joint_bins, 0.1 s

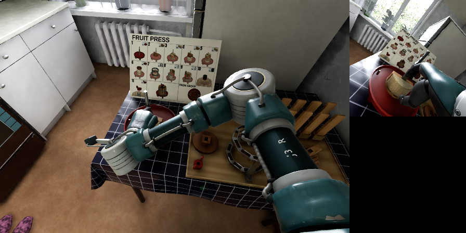R joints 87 1 -113 109 24 -106 122, 497 123 112, 46 -7 -88, 87 -14 47, 54, tips 15 13 124, 24 81 126, 6 81 125, -10 41 63, -22 40 56. Torso joints 629. Base. Camera 131 2 596, 65 2 -76, 4 -100 0

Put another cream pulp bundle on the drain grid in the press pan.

131 128 130 131 131 126 128 143 128 128 128 128 128 128 128 128 128 128 127 129 128 128 128 128 128 128 128
